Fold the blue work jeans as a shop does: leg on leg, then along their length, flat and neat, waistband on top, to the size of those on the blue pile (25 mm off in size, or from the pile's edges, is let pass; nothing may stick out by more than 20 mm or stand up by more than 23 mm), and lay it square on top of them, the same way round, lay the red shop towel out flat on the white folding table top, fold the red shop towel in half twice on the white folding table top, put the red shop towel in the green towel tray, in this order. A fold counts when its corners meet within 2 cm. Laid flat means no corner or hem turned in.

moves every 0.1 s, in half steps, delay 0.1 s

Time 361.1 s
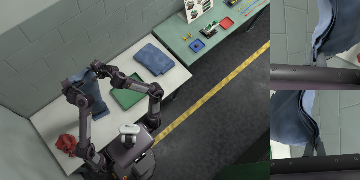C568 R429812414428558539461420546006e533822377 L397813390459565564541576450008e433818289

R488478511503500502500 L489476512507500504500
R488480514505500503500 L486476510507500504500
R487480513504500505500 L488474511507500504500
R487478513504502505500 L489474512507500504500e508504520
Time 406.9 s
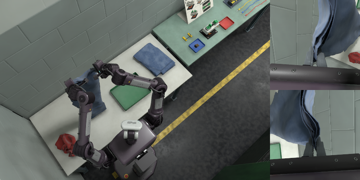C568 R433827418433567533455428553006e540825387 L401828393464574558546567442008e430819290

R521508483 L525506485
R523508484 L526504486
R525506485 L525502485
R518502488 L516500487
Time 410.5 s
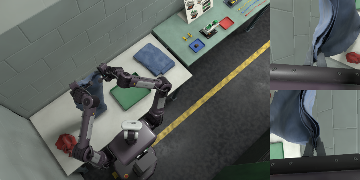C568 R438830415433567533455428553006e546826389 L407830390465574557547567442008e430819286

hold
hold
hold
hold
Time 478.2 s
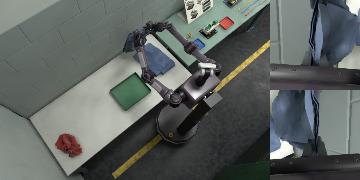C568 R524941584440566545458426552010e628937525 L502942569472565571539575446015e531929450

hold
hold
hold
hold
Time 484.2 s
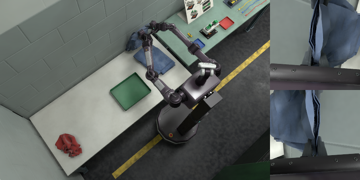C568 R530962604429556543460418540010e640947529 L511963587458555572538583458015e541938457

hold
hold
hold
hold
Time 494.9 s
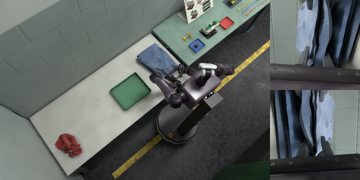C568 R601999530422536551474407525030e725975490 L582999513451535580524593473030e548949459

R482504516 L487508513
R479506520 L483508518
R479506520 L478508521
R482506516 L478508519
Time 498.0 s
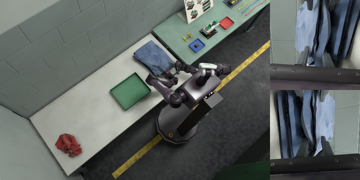C568 R594999536423539550472408527031e720978493 L575999520452539579527592471032e540949453

L507500490
R502500494
hold
hold
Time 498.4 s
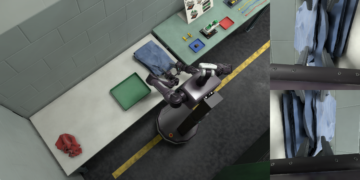C568 R596999534423540550471409528031e722977492 L577999518452540578527591470032e540949454

hold
hold
R498500499
R496500499 L499502497
R496500499
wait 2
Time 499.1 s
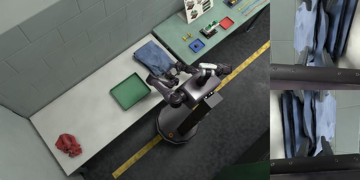C568 R595999535423540550471409528031e721977492 L577999518452540578527591470032e540949454

R509498487498500499500 L511498488498500499500
R519496479 L520498477
R521496476498500499500 L522500474499500497500
R520498477 L520500475498500496500
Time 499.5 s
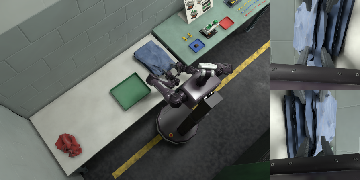C568 R598999532423541549470409529031e724975492 L580999515453541578528591469032e542949455

R517498478498500496500 L517500475
R515500478 L515500478498500499500
R507500486 L509498487
R503500492 L504498493
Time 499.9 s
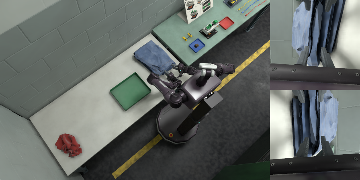C568 R602999528424543549468410530031e726973491 L583999511453543577529590468032e543949455

hold
hold
R504468508497502491500 L489468495492498497500
R506436516492504483500 L478436493482496495500
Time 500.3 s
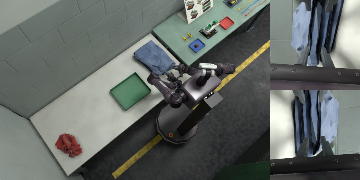C568 R602999528425544549467411531031e726972491 L583999510453544577529590467032e543949455

R505424518492504480500 L475422495480496494500
R503428517493504478500 L479422495482496495500
R500434517493506478500 L482428498483496496500
R499440516493506481540e482484544 L483440500486498495540
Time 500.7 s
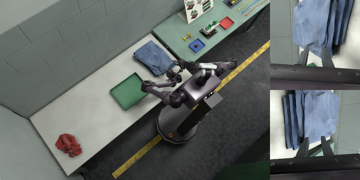C568 R603999532434558548455419537031e728964500 L579999510453557568535582455032e528954439

R494448520493504486540e470496545 L479450503488498497540
R490456525492502487540e455516542 L474460506491496496540
R489460524491502489540e438530542 L473468508495494494540
R484462528489504488540e415534551 L470468509495496494540
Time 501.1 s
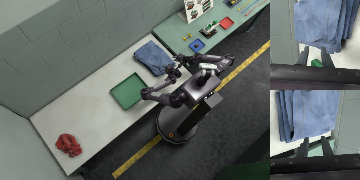C568 R601999538443568546447427543042e719964512 L573999512454565560540576448040e528968424

R476460532487504487540 L467464514493496496540
R470460530487504487540e381514565 L463466516492494494540
R470462526489502488539e411460575 L467470514493496493540
R476464525491502489500e447414575 L472472510495496494539
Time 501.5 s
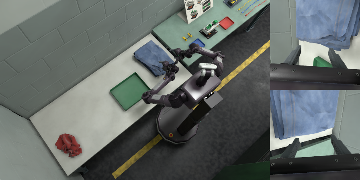C568 R596992545450576543443434550089e702967521 L566994515456571555545571445079e532975421

R483466525490504490500e463400562 L474472509495496497500
R482464526490504490500e462402549 L473472511495496497500
R477460530491504489500e456402540 L471472511495496494500
R472456534489504488500e453404531 L468474512493494493500
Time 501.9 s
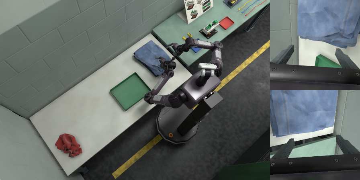C568 R592985552458582538440443556109e692947535 L560988518457575550549566443110e538981421

R468450536487504487500e444402522 L462468513491494492500
R467446538486504485500 L457460517491494492500
R469446539487504484500e433402503 L454456517490494490500
R471450536488504485500e436404495 L458454515490494493500e518488548
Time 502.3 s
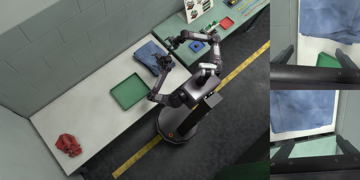C568 R585975561469590530436457564109e680926540 L551981522461581543556558441110e544982426

R483462522 L476470508495496497500
R495484504
R503500495500500500500 L503500495500500500500
hold
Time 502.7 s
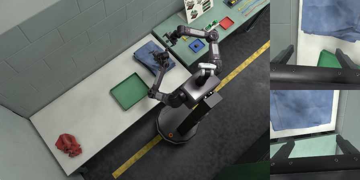C568 R582969565474593527435463566109e672913540 L546976524462584539559554440110e546981432

R499498497500500500460 L503504499500500500460
R498498499500500500460 L511528502502496501460
R498498496500500500460 L521554505502492504460
L527566504504492505460
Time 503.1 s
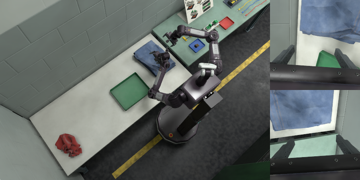C568 R582969565474593526435463567109e672913540 L549982525460583538560555442092e546981431

R501498496 L529566500505492503460
R502498497502500501460 L529568500503490502460
R499498497502500501460 L525568502503490502460
R499500497500500500460 L521564505503492502460
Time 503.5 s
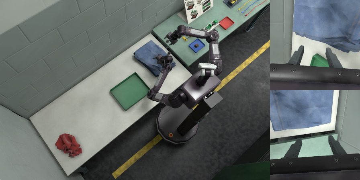C568 R582969565474593527435462566069e672914540 L555998526455581537562558448043e545982429

R499500497500500500460 L521562505502492504460
R499498497500500500460 L522562503502492504472
R501498496500500500460 L521560502503494502500
R501498496500500500465 L513546502503496502500
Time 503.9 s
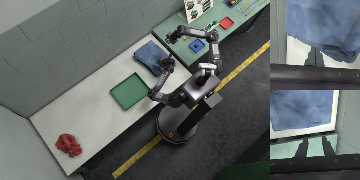C568 R582969565474593527435463566029e672914540 L559999527451579536564561452000e546982430

L504528501
L503520499501500498500
L504522498
L502522497
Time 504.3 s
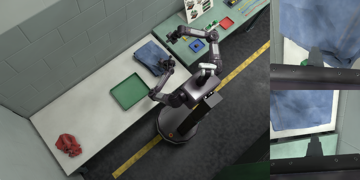C568 R582969565474593527435463567000e672914540 L561999528450579536564562454000e547983430

L501522496
L501524496
L501524496
L499522497
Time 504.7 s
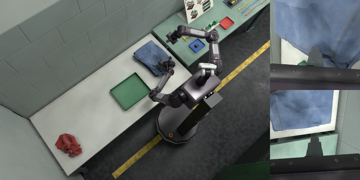C568 R582969565474593527435463567000e672914540 L561999528450579536564562454000e549984429

L498518499
L498510499
hold
hold
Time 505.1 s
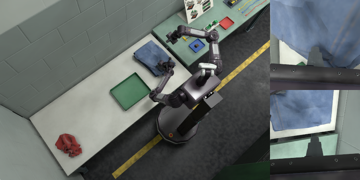C568 R582969565474593527435463567000e672914540 L561999528450579536564562454000e550985428

hold
L499500497
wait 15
R499498494
hold
hold
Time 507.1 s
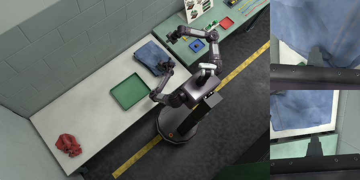C568 R582969565474593527435463567000e672914540 L561999528450579536564562454000e550985428

hold
L499502497
L499506497
L499508497
L499508497
